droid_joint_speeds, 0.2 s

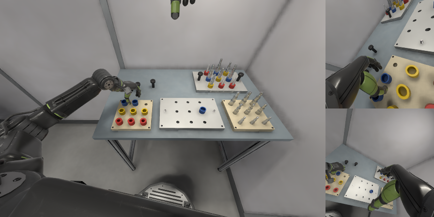R joints 140 7 -88 76 -79 97 -111, 424 42 495, 0 0 -100, 100 0 0, 96, tips 15 -12 123, 21 106 124, 4 106 125, -13 107 122, -28 104 102. L joints 45 54 -46 102 57 -63 16, 531 261 63, 1 0 -100, -93 37 -1, 53, tips 15 -13 124, 23 -81 126, 7 -80 125, -10 -40 66, -21 -39 60. Torso joints 437. Base. Camera 98 16 550, 62 11 -77, 18 -98 0

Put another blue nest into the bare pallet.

[0.00, 0.00, 0.00, 0.00, 0.00, 0.00, 0.00, 0.00, 0.000, 0.000, 0.000, 0.000, 0.000, 0.000, 0.000, 0.000, 0.000, 0.000, 0.000, 0.000, 0.000, 0.000, 0.000, 0.00, 0.00, 0.00, 0.01, -0.01, -0.01, 0.01, 0.45, 0.000, 0.000, 0.000, 0.000, 0.000, 0.000, 0.000, 0.000, 0.000, 0.000, 0.000, 0.000, 0.000, 0.000, 0.000, 0.000, 0.000, 0.000, 0.00]
